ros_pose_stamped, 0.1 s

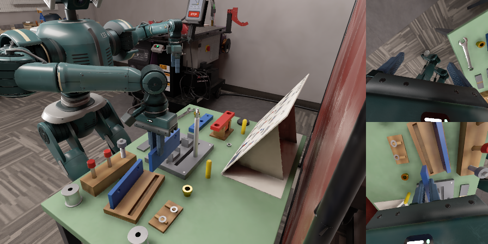R 552 -164 135, 0 0 -100, -100 -8 0, 12. L 210 429 181, 0 0 -100, 71 -71 0, 110. Base. Camera 897 -572 522, -47 74 -49, 84 54 1
right_pose: {position: {x: 0.5516, y: -0.1638, z: 0.1349}, orientation: {x: 0.733, y: -0.680, z: 0.000, w: 0.002}}
right_gripper: {position: 0.0118}
left_pose: {position: {x: 0.2105, y: 0.4295, z: 0.1814}, orientation: {x: 0.924, y: 0.383, z: 0.001, w: 0.001}}
left_gripper: {position: 0.1100}
base: {forward: 0.0000, left: 0.0000, turn_left: 0.000}

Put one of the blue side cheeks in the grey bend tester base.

right_pose: {position: {x: 0.5497, y: -0.1326, z: 0.1359}, orientation: {x: 0.718, y: -0.696, z: 0.001, w: -0.002}}
right_gripper: {position: 0.0000}
left_pose: {position: {x: 0.2103, y: 0.4297, z: 0.1813}, orientation: {x: 0.924, y: 0.383, z: 0.001, w: 0.002}}
base: {forward: -0.0001, left: 0.0000, turn_left: 0.000}
